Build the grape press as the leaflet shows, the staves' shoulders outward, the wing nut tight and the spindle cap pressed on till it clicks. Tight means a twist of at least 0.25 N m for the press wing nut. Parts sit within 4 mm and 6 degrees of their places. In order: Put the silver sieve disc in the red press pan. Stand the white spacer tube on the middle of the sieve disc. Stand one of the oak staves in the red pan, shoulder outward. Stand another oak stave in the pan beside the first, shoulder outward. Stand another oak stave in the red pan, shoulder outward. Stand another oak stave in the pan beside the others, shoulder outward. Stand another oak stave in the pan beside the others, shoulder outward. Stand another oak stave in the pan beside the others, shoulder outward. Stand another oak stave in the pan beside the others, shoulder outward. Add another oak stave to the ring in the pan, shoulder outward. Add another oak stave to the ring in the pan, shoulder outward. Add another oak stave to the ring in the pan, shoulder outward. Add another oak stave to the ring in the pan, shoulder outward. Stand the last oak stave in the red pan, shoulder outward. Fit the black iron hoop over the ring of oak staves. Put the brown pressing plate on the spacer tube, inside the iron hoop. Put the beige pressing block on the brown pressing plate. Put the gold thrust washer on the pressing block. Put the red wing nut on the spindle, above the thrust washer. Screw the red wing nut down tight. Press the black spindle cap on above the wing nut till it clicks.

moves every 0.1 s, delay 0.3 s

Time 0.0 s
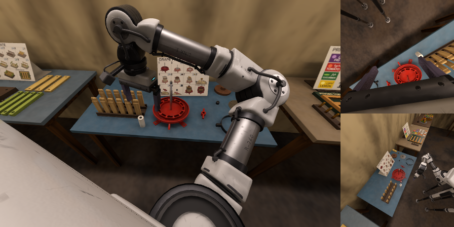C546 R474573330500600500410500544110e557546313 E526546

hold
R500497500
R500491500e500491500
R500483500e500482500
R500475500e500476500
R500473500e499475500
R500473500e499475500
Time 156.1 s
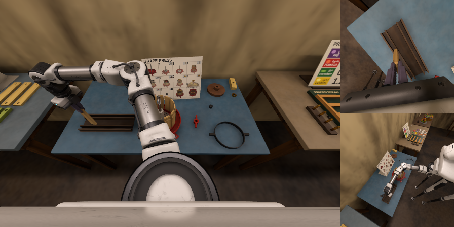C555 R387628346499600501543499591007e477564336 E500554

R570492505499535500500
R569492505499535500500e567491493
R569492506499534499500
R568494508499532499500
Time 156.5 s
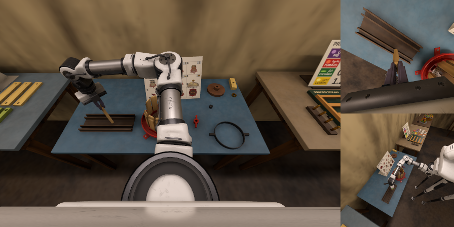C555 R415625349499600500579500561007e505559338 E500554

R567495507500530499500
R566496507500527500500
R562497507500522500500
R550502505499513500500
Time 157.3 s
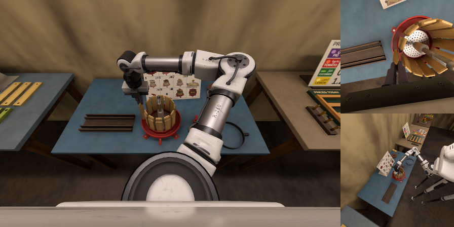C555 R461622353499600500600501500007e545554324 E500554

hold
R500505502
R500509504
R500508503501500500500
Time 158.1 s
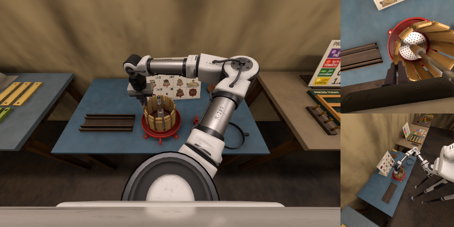C555 R464626355500600501600500500007e548555322 E500554

R499512501
R500516501
R501515501
R501510501
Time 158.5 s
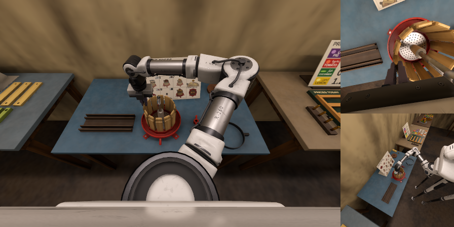C555 R464628355501600501600499500007e547556323 E500554

hold
hold
hold
R500499500501500500525
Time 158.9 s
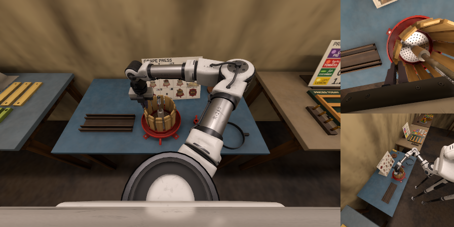C555 R464632355501600500600499500007e547558324 E500554

hold
hold
R500497500
R501486499500499499500
R502473496499498499525e502490496
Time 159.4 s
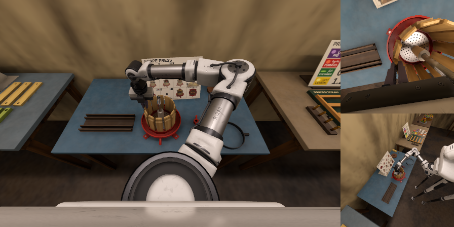C555 R464632355501600501600499500011e547558324 E500554

R506466486498493500500
R511469473496487500500
R519482457494482499500
R527497447492478498500
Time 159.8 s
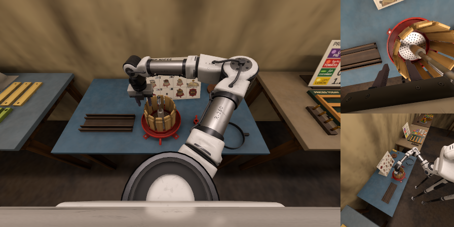C555 R465623353501600500600499504050e549554322 E500554

R541508449491475498500
R554512459491473497500
R566515473491472496500
R572516485491471495500
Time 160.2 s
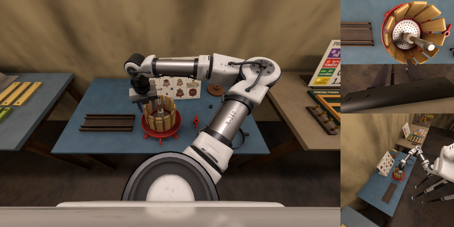C555 R473619337504600493596499528050e556552316 E500554

R574515495491470494500
R574514501492470493500
R573515504493470492500
R572518505494471492500e518504465
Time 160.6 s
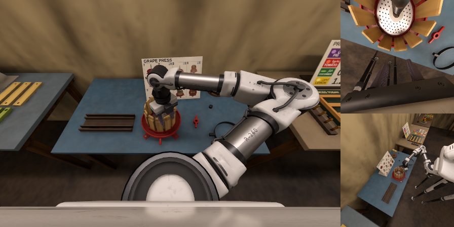C555 R503625327515598484575499566050e574557296 E500554

R570522506495472491500
R568527507496472491500
R563535507497473491500
R558543507498474492500
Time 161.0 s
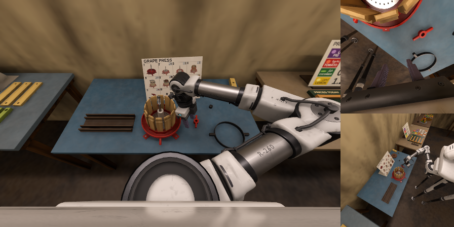C555 R528631328529594484547500588050e580558285 E500554

R549550506499478493500
R541554505500482494500
R528549503501488496500
R518540501e502522499
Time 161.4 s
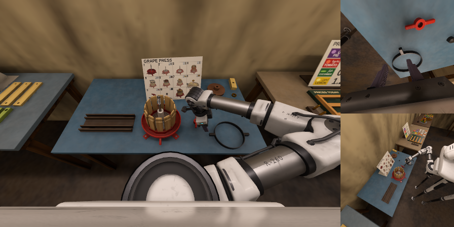C555 R552646331543590494513501599050e584560275 E500554

R508523501e501517500
hold
R500501500
hold
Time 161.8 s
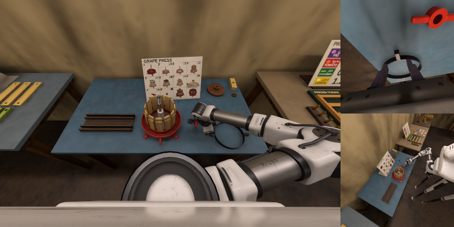C555 R562664332548588500499500600050e586569272 E500554

hold
R504510502
R508519503500501499500
R510524503
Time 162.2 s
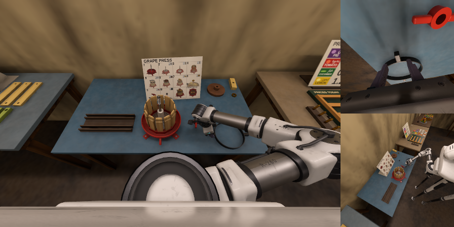C555 R562664332548588501499500600050e586569272 E500554

R509522502
R508518501
R506513500
R503507500
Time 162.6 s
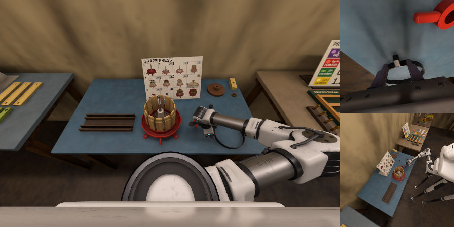C555 R566672333549587500500500600050e586574273 E500554

R502504500
R502504500500500501460
R502504500500500501460
R502504500500500500460
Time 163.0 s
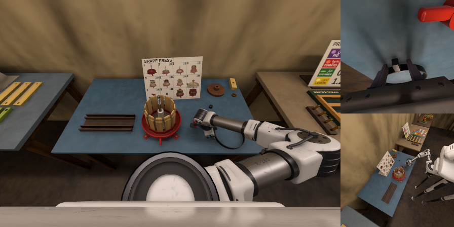C555 R567675333549587500500500600050e586575274 E500554

hold
hold
R501504499500500500463
hold
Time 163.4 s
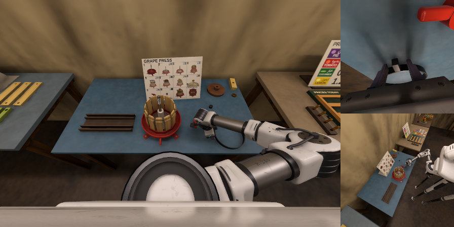C555 R567675334548588500500500600037e586575274 E500554

hold
hold
hold
R501496499500500496500
R501489499500500493500
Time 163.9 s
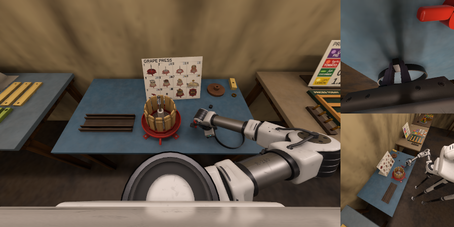C555 R567675333548588500500500600015e586575274 E500554

R502480500500500489500
R501475500500500488500
R501471501500500490500e496487510
R500473501500500494500
R501482500
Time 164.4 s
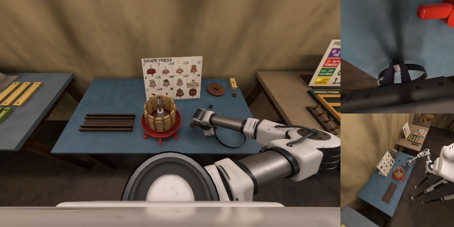C555 R567670333556583500500500600016e585571277 E500554

R500492500
hold
hold
R501499500500500497500
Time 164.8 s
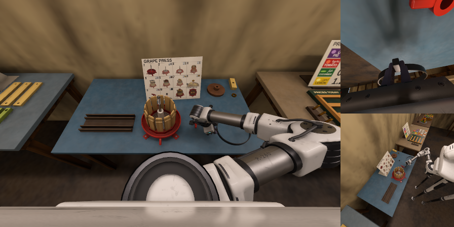C555 R567663333560580500500500600015e585568277 E500554

hold
hold
R497485498500510498500
R493471496500521499500
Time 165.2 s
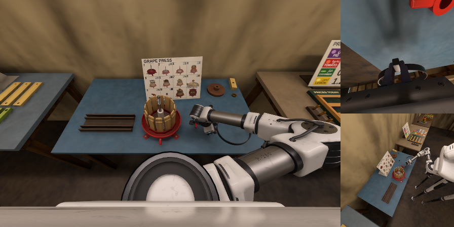C555 R567662333561579500500500600015e584568277 E500554

R484458495500532499500e495490513
R476455493500538500500e488470522
R470455494501542499500e482459528
R468457496501543499500e481457524
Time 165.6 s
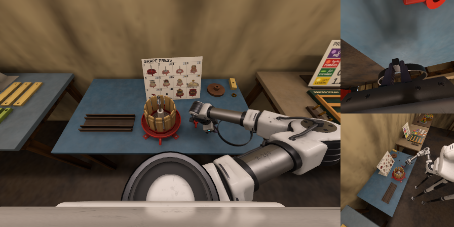C555 R566656332559580488520500598016e584567280 E500554

R466461497501543500500e486473515
R466464497501542500500e492484507
R466466499501542500500e496490502
R466465502501543500500e498489498
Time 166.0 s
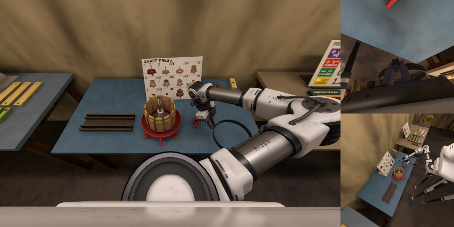C555 R554639330541581459572499570016e578553288 E500554

R466465505501543500500e498488496
R467466508500543500500e501493493
R468466513500543500500
R469466516501543500500
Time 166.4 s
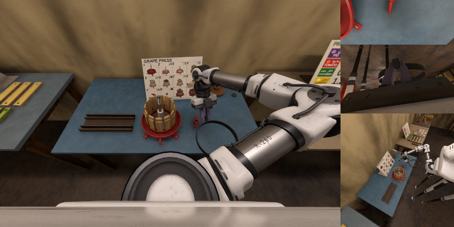C555 R540625330510583445599499516016e577549287 E500554

R469466518501543499500e502488486
R470466520501544500500e506500485
R471466524500543500500e508508488
R472468528500542500500e506506491
